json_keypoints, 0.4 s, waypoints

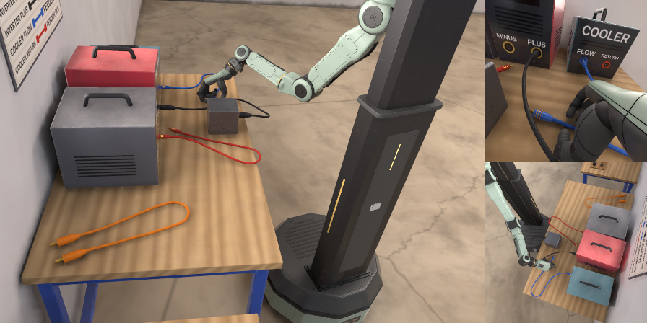R 537 401 805, -36 18 -92, 49 87 -2, 14, tips 22 33 129, 23 80 131, 8 52 89, -14 48 80. Base. Camera -962 941 1725, 71 -34 -61, -37 -92 8
{"arm": {"points": [580.3, 378.8, 914.5, 528.7, 385.8, 805.1, 545.4, 415.3, 804.4], "thumb": [22.2, 32.9, 128.6], "index": [23.4, 79.6, 130.6], "middle": [7.8, 52.2, 89.2], "ring": [-13.5, 48.3, 79.7]}, "base": [0.0, 0.0, 0.000]}

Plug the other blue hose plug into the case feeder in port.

{"arm": {"points": [557.4, 390.0, 912.9, 505.7, 397.2, 803.5, 522.3, 426.6, 802.8], "thumb": [22.3, 32.6, 127.9], "index": [23.3, 79.3, 129.9], "middle": [7.8, 52.3, 89.4], "ring": [-13.5, 48.3, 79.8]}, "base": [-0.1, 0.0, 0.000]}
